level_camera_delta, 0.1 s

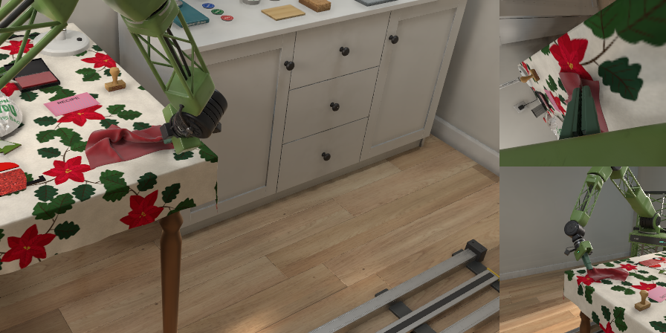R -140 868 1338, -37 71 60, 37 71 -60, 2. Camera 1645, 4 57 82, 100 -8 0

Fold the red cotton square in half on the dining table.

R500500500500500500511
